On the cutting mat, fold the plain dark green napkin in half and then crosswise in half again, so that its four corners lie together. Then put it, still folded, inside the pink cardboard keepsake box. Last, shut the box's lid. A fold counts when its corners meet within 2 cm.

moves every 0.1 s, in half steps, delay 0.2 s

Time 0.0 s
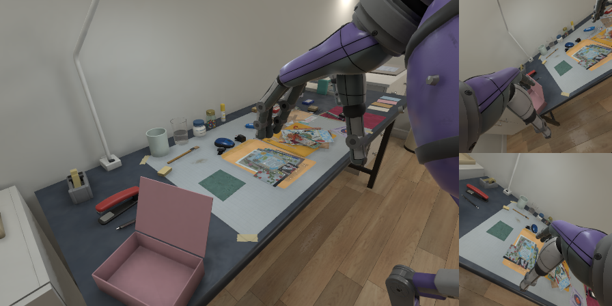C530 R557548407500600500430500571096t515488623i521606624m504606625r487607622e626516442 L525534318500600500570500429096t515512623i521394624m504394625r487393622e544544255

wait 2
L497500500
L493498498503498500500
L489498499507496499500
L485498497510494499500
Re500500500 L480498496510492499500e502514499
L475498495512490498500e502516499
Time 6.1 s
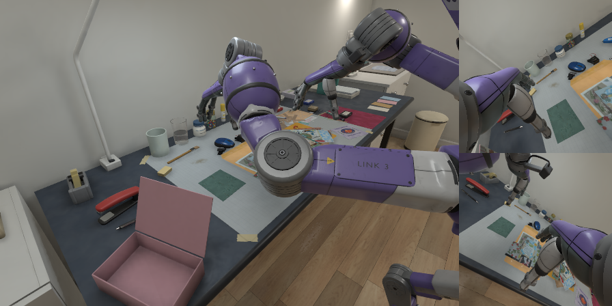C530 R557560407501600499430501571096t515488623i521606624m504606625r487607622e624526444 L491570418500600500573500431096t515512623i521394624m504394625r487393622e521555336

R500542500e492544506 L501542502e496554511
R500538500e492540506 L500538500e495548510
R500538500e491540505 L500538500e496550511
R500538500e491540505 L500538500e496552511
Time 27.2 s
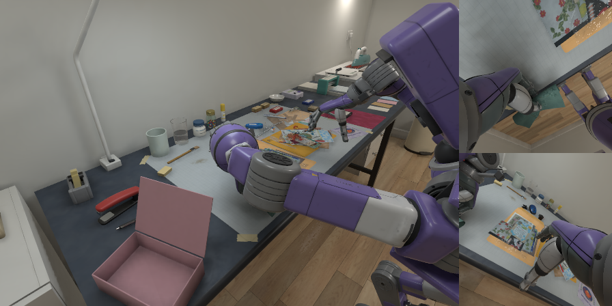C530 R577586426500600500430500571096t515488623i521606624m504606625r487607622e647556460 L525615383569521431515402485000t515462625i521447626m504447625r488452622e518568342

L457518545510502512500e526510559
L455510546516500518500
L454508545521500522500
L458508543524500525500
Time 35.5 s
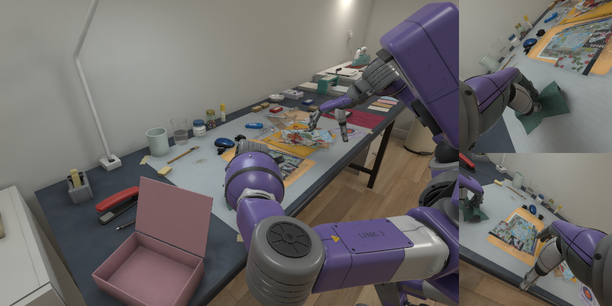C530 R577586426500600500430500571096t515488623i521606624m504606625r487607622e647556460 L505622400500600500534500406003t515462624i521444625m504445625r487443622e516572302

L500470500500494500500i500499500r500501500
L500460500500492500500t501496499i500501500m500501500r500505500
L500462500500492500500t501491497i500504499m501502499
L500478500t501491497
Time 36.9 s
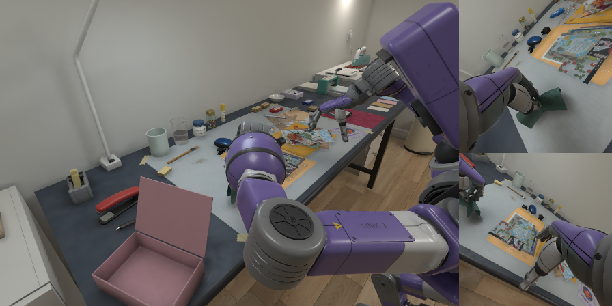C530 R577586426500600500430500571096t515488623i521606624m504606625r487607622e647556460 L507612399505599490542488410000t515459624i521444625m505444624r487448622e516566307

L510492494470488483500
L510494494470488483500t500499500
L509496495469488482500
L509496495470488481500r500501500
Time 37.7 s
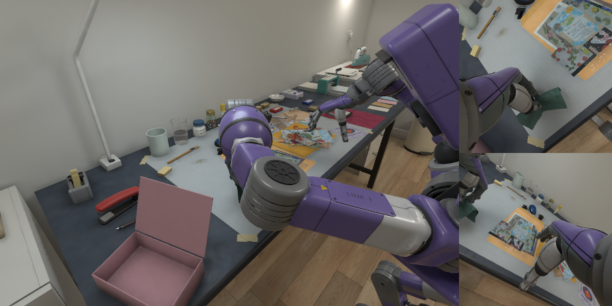C530 R577586426500600500430500571096t515488623i521606624m504606625r487607622e647556460 L512609395535581452548441435001t515460624i521444625m505445625r487450622e516562328

R456518479496470495500 L509504492472492479500e509500548
R448522476496464495500 L509508492473494478500e508512543
R450520475496464495500 L511512491472494476500t500499500
R448522473496464495500 L512514490471494475500t500497500i500502500
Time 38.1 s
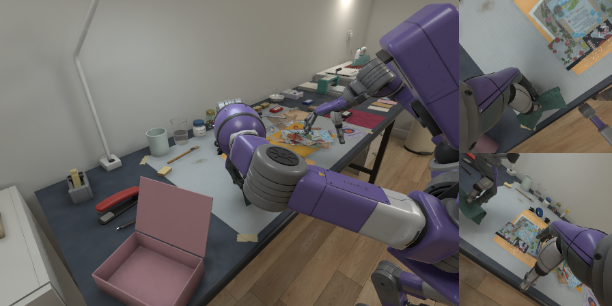C530 R572588423502600499422503562096t515488623i521606624m504606625r487607622e643558460 L515609393550563441541422452001t515461624i521444625m505445625r487450622e518562337

R447522474497464497500 L511514491474494475500t501495499i500503499m500501500e511516543
R447522474499464496500 L512518490474496475500i500502499e517506541
R448522473499466496500 L509522492476496478500t500497499e519502547
R448526470497468497500 L502536499481496484500t500498500i500501500e519512547
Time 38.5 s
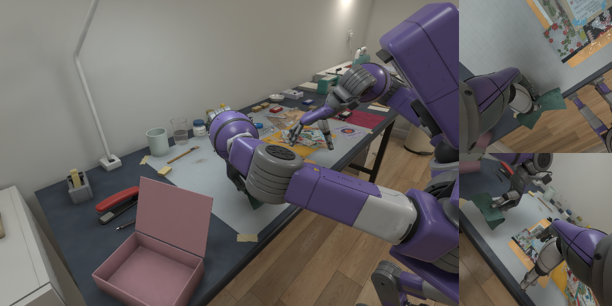C530 R561592418506600497408507539096t515488623i521606624m504606625r487607622e635562458 L518611390562540433528409470000t515460624i521445626m505445625r487450622e520566346

R450528469497470497500 L491542508491496492500t500499500e516522547
R452530468499474498500 L475536524504498505500e517524541
R453530466500478500500 L463522537516500515500e517516535
R453530466501480502500 L461514541521502522500
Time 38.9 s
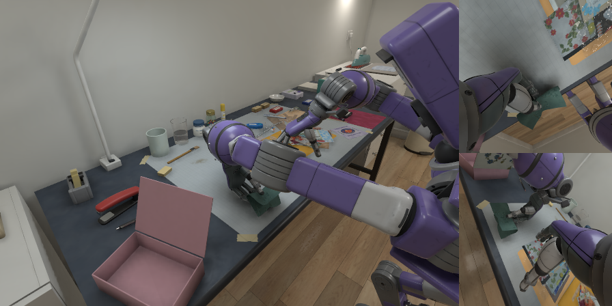C530 R551597413510599498402510518096t515488623i521606624m504606625r487607622e625566455 L519616389568524430517403483001t515460624i521444625m505445625r487450622e523568356

R457530468500482503500 L465510535522500523500
R463526471498484501500 L469508529521500522500
R472520479500488500500 L477506522516500515500
R487510490 L489504512509500508500
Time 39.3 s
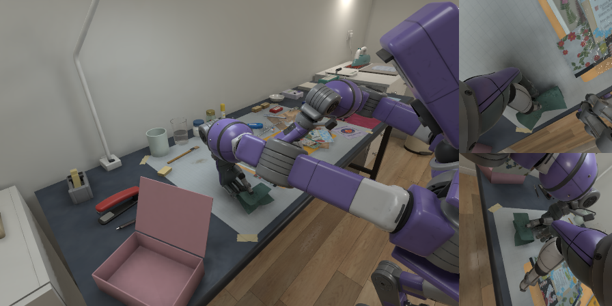C530 R541603406511599500401511502096t515488623i521606624m504606625r487607622e617570451 L512621397565538434527407473000t515461624i521445626m505446625r487450622e526570361

hold
R500500500 Lt500499500
hold
Lr500501500
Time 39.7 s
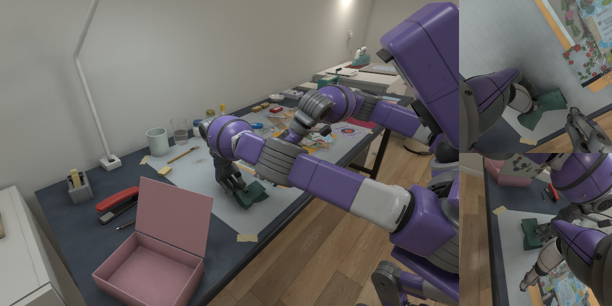C530 R537607402511599501401511495096t515488623i521606624m504606625r487607622e613572449 L508622401561550438535413465000t515461624i521445626m505447625r487450622e526569360

hold
hold
R491516487498514501500
R482532473498528501500
R477540467500534500500
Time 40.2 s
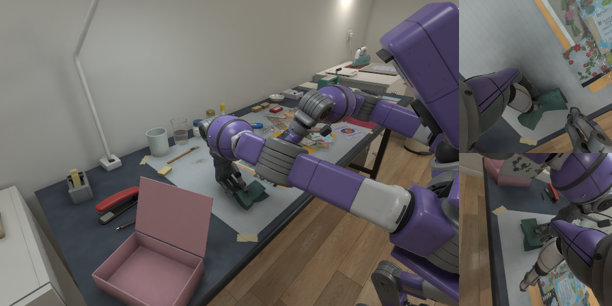C530 R537607402511599501401511495096t515488623i521606624m504606625r487607622e613572449 L508622401561550438536414464000t515461625i521445626m505447625r487451622e526569360

R481540472500532500500
R490540479500522500500
R499542490500512500500
R505536496
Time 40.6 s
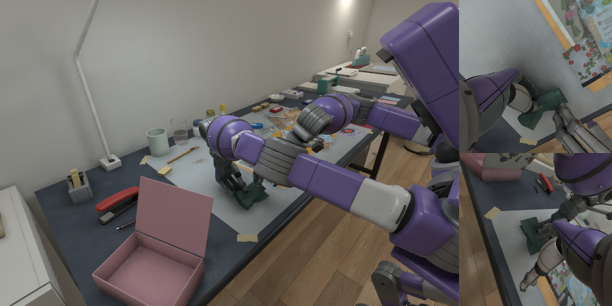C530 R533614396510599498402510517096t515488623i521606624m504606625r487607622e607573444 L508622401561550438536414464000t515461625i521445626m505447625r487451622e526569360

R507530499500502500500
R507522499
R504518499
R500510500
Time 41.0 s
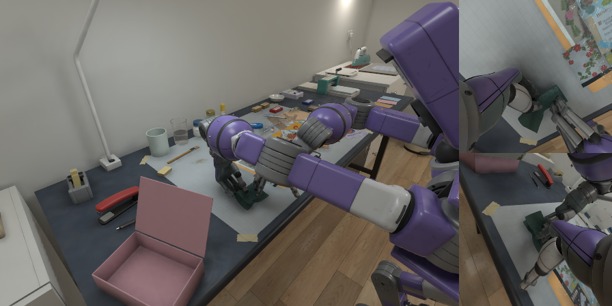C530 R533622395510599497403511522096t515488623i521606624m504606625r487607622e606577444 L508622401561550438536414464000t515461625i521445626m505447625r487451622e526569360

R500504500
hold
hold
L500498500i500501500m499499501r500499500
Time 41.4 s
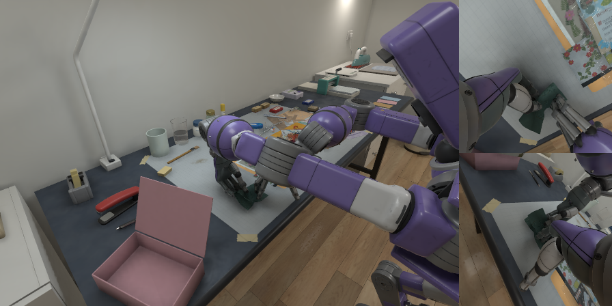C530 R534624394510600498403510523096t515488623i521606624m504607625r487607622e606578444 L508622401561550438536414464001t515461625i521444626m505447625r487451622e526569360

L500496500t500504500i500497500m499495501r500493500
L500492500t500508500i500493500m500490501r500486501
L498492501t500510500i500492500m500490500r500489500
Rm500499501 L497494503r500491499
L494498505i500497500r500495499
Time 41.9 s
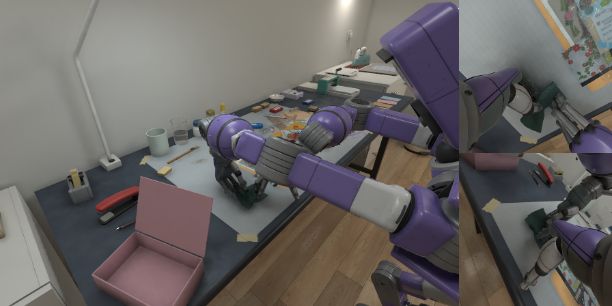C530 R534624394509600498403510523096t515488623i521606624m504607625r487607622e607578444 L508621401561550438535413465011t515466625i521440626m504440626r487442622e526569360

L489500512505500506500
L485500516512500511500m500498500
L483498517517500514500
L483498517519498516500
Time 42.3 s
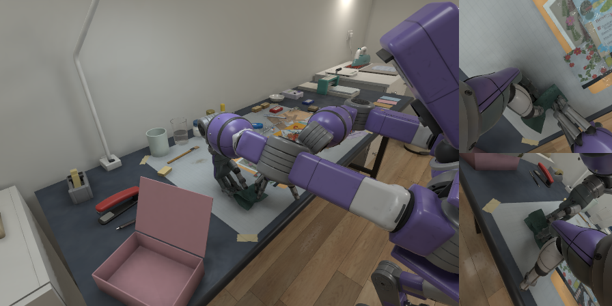C530 R534623395509600498403510523096t515488623i521606624m504606625r487607622e607578444 L506621403559553440538415462020t515471625i521436626m504436625r487435621e527569361

L485492513520496517500
L488486510523496517500m500501501
L490482506526494518500m500501500e476474434
L492482506526494515500e476488434
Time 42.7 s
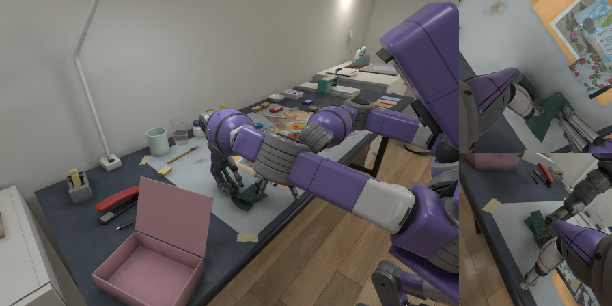C530 R534623395509600498403510523096t515488623i521606624m504606626r487607622e607578444 L502620406553568449548426452022t515471625i521436626m504434625r487435621e524564356

Rm500499500 L495488504516496507500e488494458
L498494501e497496484
L500500500500500500500
hold
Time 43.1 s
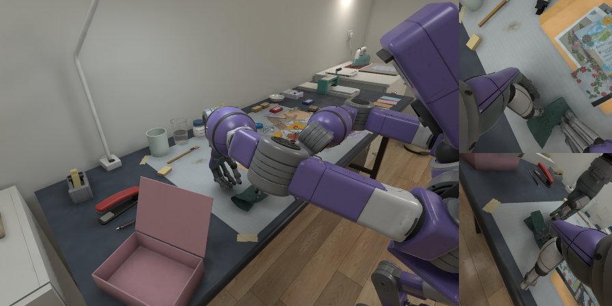C530 R534624394509600498403510523096t515488623i521606624m504606625r487607622e607578444 L501618408548578461555438444021t515471625i521436626m504435625r487435621e520561344

L500498497
L504482483505496503500
L508468467509492508500
L514470454511492509500e483492415
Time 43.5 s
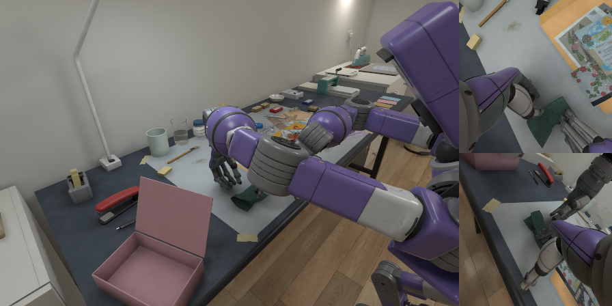C530 R534624395509600498403510523096t515488623i521606624m504606625r487607622e607578444 L501617407548578461555438444021t515471625i521436626m504435625r487435621e520560344

Rm499499500 L521486456508492506500e484510419
L518514466505494503500e486520441
L515532477504498502500e490520461
L508542491
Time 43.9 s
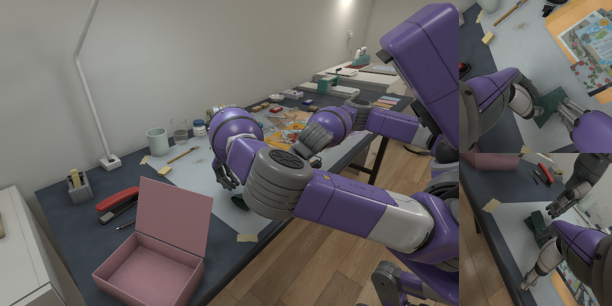C530 R534624395509600498403510523096t515488623i521606624m504606625r487607622e607578444 L504613399545583469562445443021t515471625i521436626m504435625r487435621e517559328

Rm500499501 L503538497500500500500
L500532500
L500524500
hold
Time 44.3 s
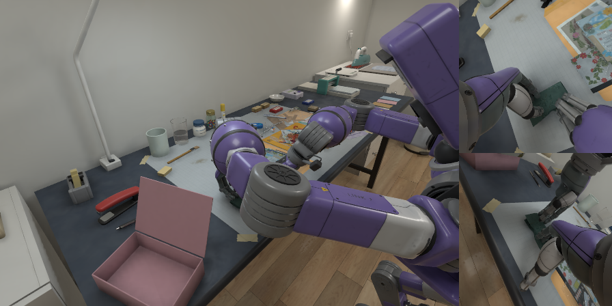C530 R534624394510600498403510523096t515488623i521606624m504606625r487607622e606578444 L506621397545585471563447443021t515471625i521436626m504435625r487435621e516562323

L500504500
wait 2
L500504500
L500506500
Rm501499501 L500510500m500499501
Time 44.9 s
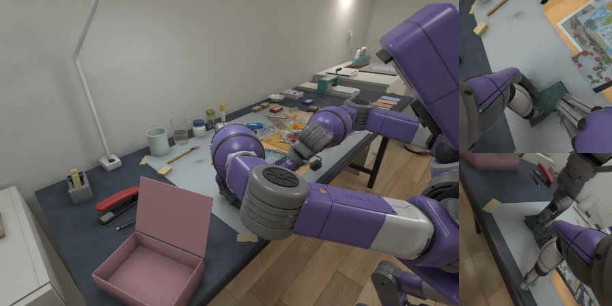C530 R534624394509600498403510523096t515488623i521606624m504606625r487607622e606578444 L506623397545585471563447443021t515471625i521436626m504436625r487435621e515564323

L499510498i500498500
Li500497500m500497502
Rm500499500 Lm500496502
L502510499i500496500m500495502
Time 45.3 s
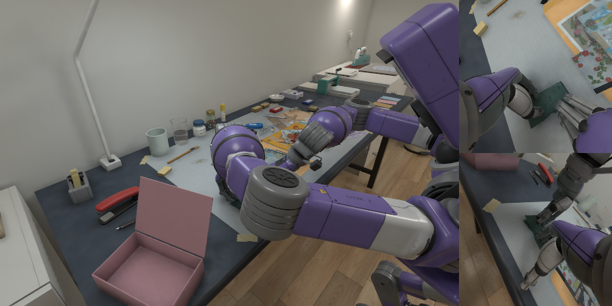C530 R534623395509600498403510523096t515488623i521606624m504607626r487607622e606578444 L506624397544585471563447443019t515471625i521438625m504438624r487435621e515564323

Lm500494503
Li500495501
Lm500493503
Li500495502m500492503r500498501
Li501494502m500491503
Lm500491503
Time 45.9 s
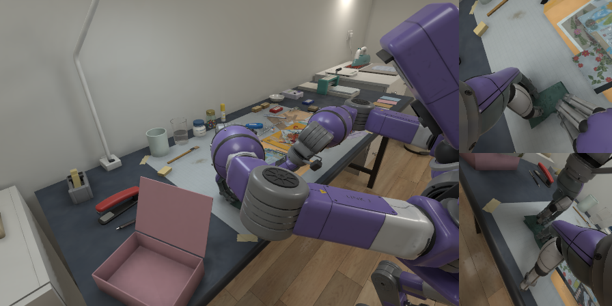C530 R534624394509600498403510523096t515488623i521606624m504607625r487607622e606578444 L506624397544585471563448443019t515471625i521437624m504438624r487435621e515564323

Lm500490503
Rm500498500 Li500494502
R500498500 Li500493502
R500488500 L499510498m500489504
R512462505 L499506498
R529438512500502500500m500501500 L499498498
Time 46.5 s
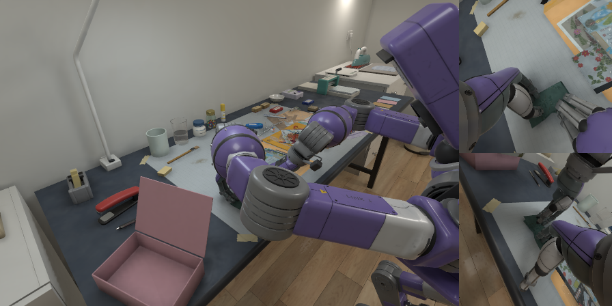C530 R534623394510599498403510523096t515488623i521606624m504606625r487607622e606578444 L506623397544585471563448443020t515471625i521437625m504437624r487435622e515564323

R545430525501508502500 L500484503i501493501m499489503
R555442534500512503500 L500472506r500501500
R562448542501514504500 L509472516500500497500i500501500
R564450545501516504500 L519478526i499505499m500506498
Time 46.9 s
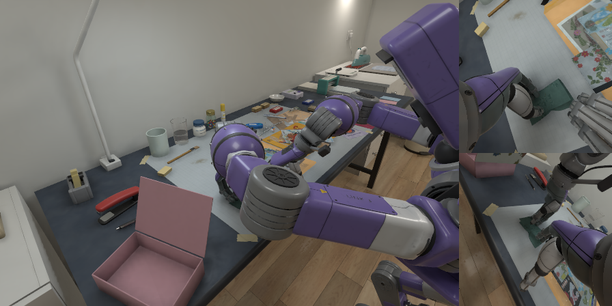C530 R539613397509600498404509525096t515488623i521606624m504606625r487607622e611572447 L506622397545585471563447443026t515471625i521431626m504430627r487434622e515564323

R566452546503518503500 L527490532m501508498
R563452546503516503500 L530498532m501508498e506488529
R564452548503516503500 L533502532
R563454546503516503500 L530504529i500501500
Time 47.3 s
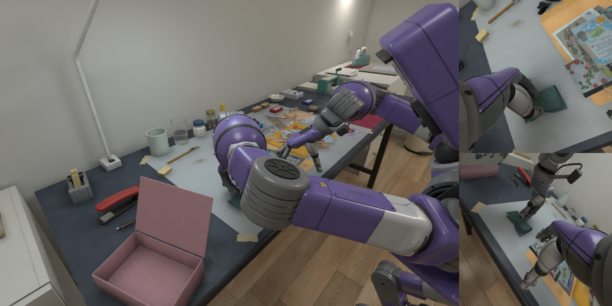C530 R551603405505600497406506534096t515488623i521606624m504606625r487607622e623567454 L508617400546584471562446443026t515472625i521433626m503429627r487435622e516562327

R560454543503516503500e568474518 L521516522
R556458539503514503500 L510524512
R538472526501510502500 L504526505
R513490510 L500520500
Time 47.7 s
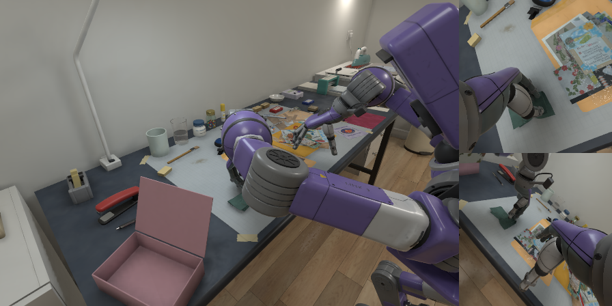C530 R566592416501600499411502546096t515488623i521606624m504606625r487607622e637562459 L515619407545584471562446443022t515472625i521435626m504435626r487435622e517561332

L499514498
hold
R500500500
L500502500
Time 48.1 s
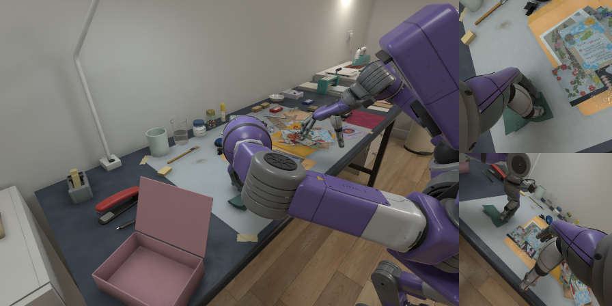C530 R570588419500600499414501550096t515488623i521606624m504606625r487607622e642560460 L515623408546584471562446443021t515471625i521435626m504436625r487435622e517563333

Lm499499500
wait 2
L500506500m500498501
L500508500
L500510500m500497501
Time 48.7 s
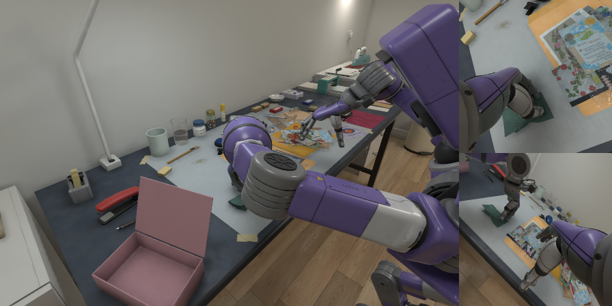C530 R570588419501600499414501550096t515488623i521606624m504606625r487607622e642560460 L515623408546584471562447443021t515471625i521436626m504436625r487435622e517563333

L502510499r500499500
Li501498500m500495502
Lr500498500
Li501497501m500494503
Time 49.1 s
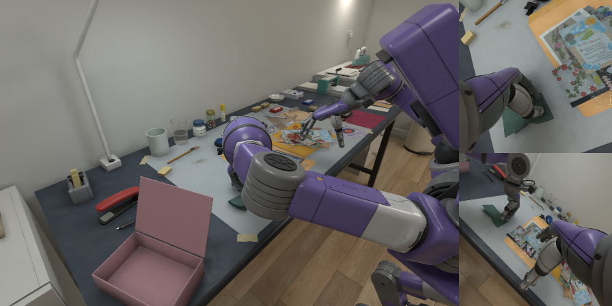C530 R571588419501600499414501550096t515488623i521606624m504606625r487607622e642560460 L515623408545584471563447443019t515471625i521437625m504438624r488436621e517563333

L502510499i500497501m500493503
Li500496501m500492503r500498500
Lr500498500
Lm500491504r500497500
Li500495501
Lm500490504r499498501
L500500500500500500500t500504500i500491501m500485504r499494501
L500494500499500498500t500509500i500484501m500478503r499488501
L500486500499500498500t500514500i500478500m500471501r500483500
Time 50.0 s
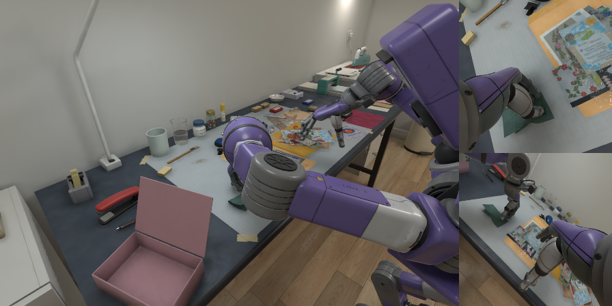C530 R571588419501600500414501550096t515488623i521606624m504606625r487607622e642560460 L515623408545585471563447443020t515471625i521436625m504438624r488434621e517563333

L499470498501498504500t500517500i500474498m500467498r501485500
L496458498503492510500t500518500i500473496m500466495r501485500
L493456495506480513500t500515499i500486498m500476495r500488500
L491466489506470513500i500500501m500501500e498494476
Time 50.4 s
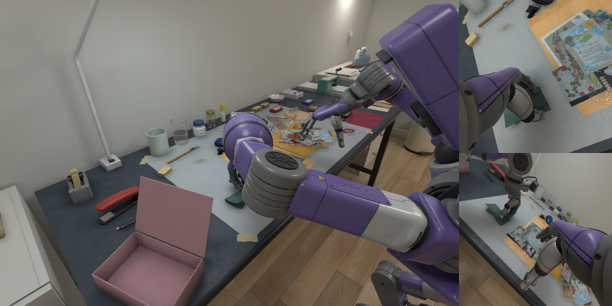C530 R570589419501600499414501550096t515488623i521606624m504606625r487607622e642560460 L515620408544585471564448443056t515484625i521414626m504413626r487418622e517562332

L491478487504466515500i500507503m500512503e495506475
L491484487504466515500t500502500i500507502m500514503e495510478
L494486490504466515500m500508501e496510485
L492486488503466516500e498504491
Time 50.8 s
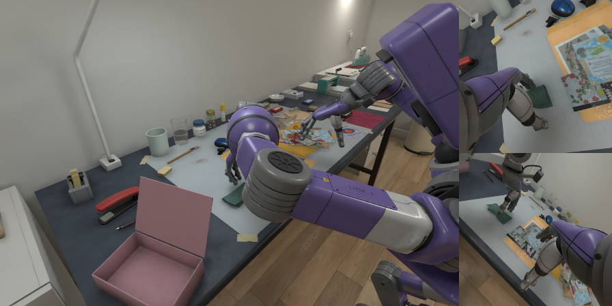C530 R570588419501600499414501550096t515488623i521606624m504606625r487607622e642560460 L513613407540590481576456453085t515498624i521402624m504396623r487406622e517560328

L494488490500466516500e502494499
L495488488500466516500
L497492490499466514500
L497494490499466514500
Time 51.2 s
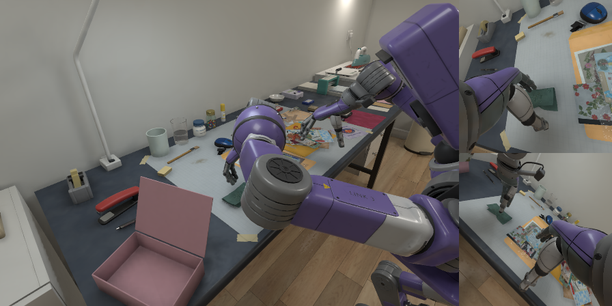C530 R570588419501600499414501550096t515488623i521606624m504606625r487607622e642560460 L511610404531595494592468476078t515500624i521407626m504407625r487406622e516560325

L498494491498464513500
L499496490498464513500
L499498490498464513500
L499500493496466511500
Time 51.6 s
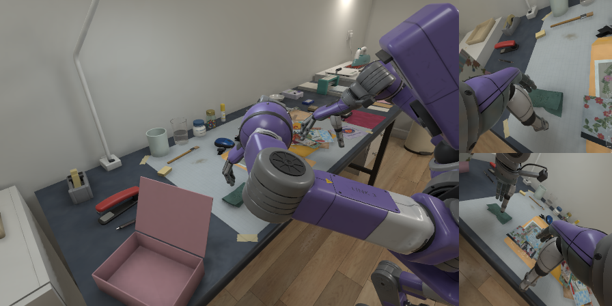C530 R570588419501600499414501550096t515488623i521606624m504606625r487607622e642560460 L510608403523597500597477497078t515500624i521407626m504407625r487406622e517558327

L502502493495464510500
L503502495495464510500e509488526
L502504493496464511500
L502504493495464510500e512484527
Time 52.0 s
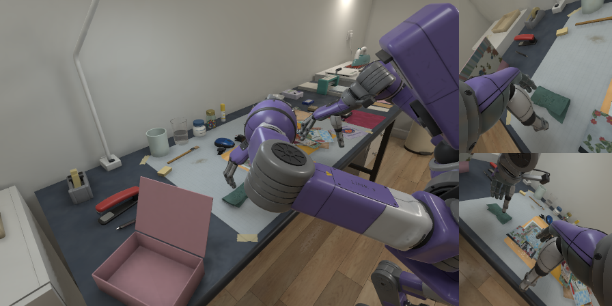C530 R570588419501600499414501550096t515488623i521606624m504606625r487607622e642560460 L510608401514599503596485523078t515500624i521407626m504407625r487406622e518557331

L503506495494464508500
L503502495495464510500
L503504495494464508500
L502504496495470507500
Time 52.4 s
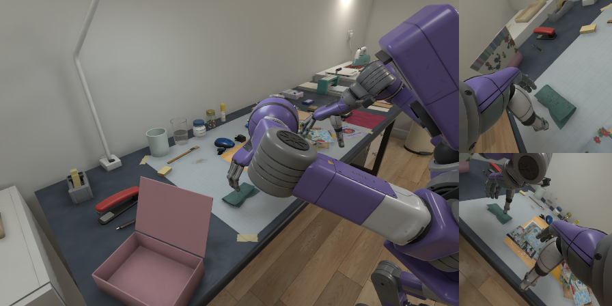C530 R570588419501600500414501550096t515488623i521606624m504606625r487607622e642560460 L510609399506600502586494551078t515500624i521407626m504407625r487406622e521554337

L502504499495484504500
hold
hold
L490520506500494500500t500497500i500503500m500503500r500503500
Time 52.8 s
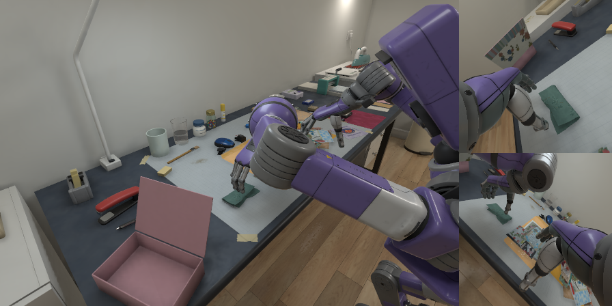C530 R570589419501600499414501550096t515488623i521606624m504606625r487607622e642560460 L510609399500600500573500568078t515500624i521407626m504407625r487406622e522554342

L480538514500488503500t500494500i500502500m500502500
L479548515500486503500t500497500i500501500m500502500r500501500e501524526
L482546513500488503500t500496500i500501500m500501500r500501500e502520524
L488544508500492500500t500501500e500520518
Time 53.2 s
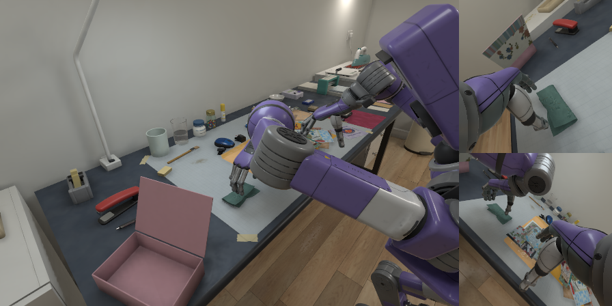C530 R570588419501600500414501550096t515488623i521606624m504606625r487607622e642560460 L508613400500600499571501571074t515497624i521409626m504409625r487408622e522557345

L495538504
L500528500
L500522500
L498512501
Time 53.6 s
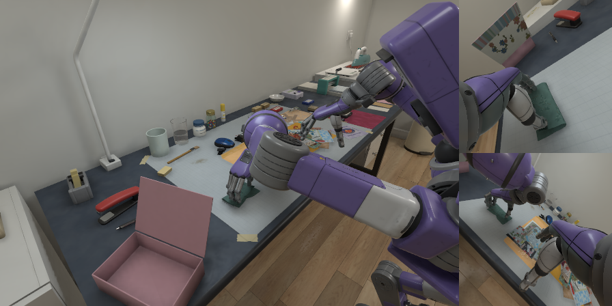C530 R570588419501600500414501550096t515488623i521606624m504606625r487607622e642560460 L506622402500600499566501575071t515495624i521410626m504409625r487409622e522561348

L500504500
hold
hold
Lt500502501
Lt500499502
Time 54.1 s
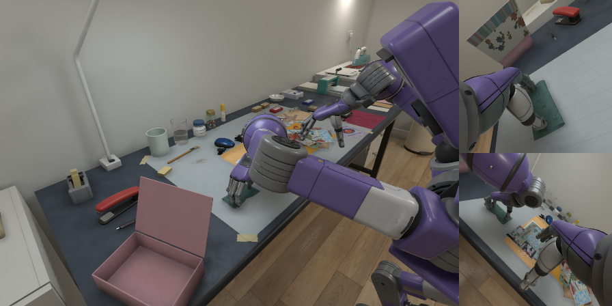C530 R570588419501600499414501550096t515488623i521606624m504606625r487607622e642560460 L506625402499600499566501575072t515496624i521410626m504410625r487409622e521562349

Lt500500501
Lt500504501
Lt499507500
Lt499508499
Lt499508498
